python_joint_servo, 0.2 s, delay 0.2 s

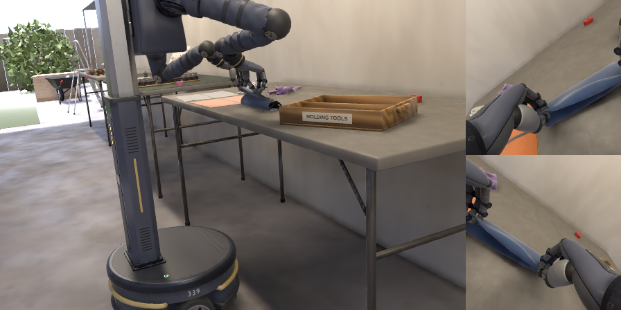R joints 65 40 -110 136 6 -91 109, 389 -99 886, 16 6 -99, 99 -3 15, 0, tips 16 45 122, 21 56 125, 4 55 124, -12 52 121, -28 54 109. L joints 14 32 -52 132 -6 -85 59, 416 90 881, 15 -7 -99, -99 3 -15, 0, tips 17 -43 122, 21 -57 125, 4 -55 124, -12 -52 122, -28 -54 109. Torso joints 738. Base. Camera -418 -1678 1086, 39 89 -25, 91 -42 -8
right.servo_j([1.140, 0.702, -1.914, 2.381, 0.097, -1.587, 1.899])
right.gripper.move(0.000)
right.move_thumb(0.016, 0.045, 0.122)
right.move_index(0.021, 0.056, 0.125)
right.move_middle(0.004, 0.055, 0.124)
right.move_ring(-0.012, 0.052, 0.121)
right.move_little(-0.028, 0.054, 0.109)
left.servo_j([0.245, 0.557, -0.906, 2.297, -0.099, -1.480, 1.038])
left.gripper.move(0.000)
left.move_thumb(0.017, -0.043, 0.122)
left.move_index(0.021, -0.057, 0.125)
left.move_middle(0.004, -0.055, 0.124)
left.move_ring(-0.012, -0.052, 0.122)
left.move_little(-0.028, -0.054, 0.109)
torso.move(0.738)
base.move(0.000, 0.000, 0.000)

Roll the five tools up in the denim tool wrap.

right.servo_j([1.068, 0.686, -1.970, 2.361, -0.045, -1.615, 1.932])
right.move_thumb(0.017, 0.054, 0.118)
right.move_index(0.020, 0.048, 0.122)
right.move_middle(0.004, 0.054, 0.124)
right.move_ring(-0.012, 0.053, 0.121)
left.servo_j([0.180, 0.581, -0.937, 2.295, -0.203, -1.407, 1.080])
left.move_thumb(0.017, -0.053, 0.118)
left.move_index(0.021, -0.048, 0.122)
left.move_middle(0.004, -0.053, 0.123)
left.move_ring(-0.012, -0.053, 0.122)
left.move_little(-0.028, -0.055, 0.109)
